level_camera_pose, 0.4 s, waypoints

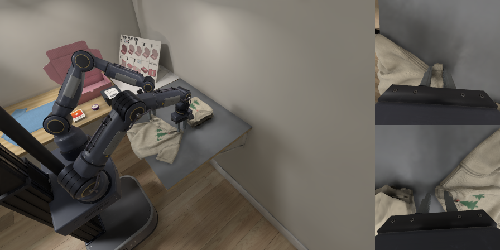R -89 752 688, -11 99 -9, -78 -14 -61, 33. L -275 754 803, -11 99 -9, 66 14 74, 25. Base. Camera 1582, -5 73 69, 100 7 0
R478688422489599491422486439033 L431688451489599491566514574025 B500500500

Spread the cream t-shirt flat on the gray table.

R478687422489599491423486437036 L432687451489599491566514574036
